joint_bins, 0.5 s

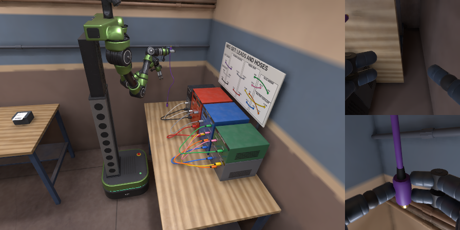R joints -57 24 118 -55 -68 -62, 515 257 624, 67 74 -5, -74 67 0, 14, tips 0 -16 128, 12 16 130, -12 16 130. L joints 28 -3 125 -20 -83 -125, 462 432 281, 34 -6 -94, 17 99 0, 60, tips 0 39 138, 12 -38 139, -12 -38 139. Torso joints 754. Base. Camera 145 -1390 1061, 20 80 -56, 98 -21 4

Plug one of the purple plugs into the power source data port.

127 101 128 117 125 144 1 128 128 128 128 128 128 128 128 128 128 128 128 128 128 128 122 128 128 128 128 128 128 128 128 128 128 128 128 128
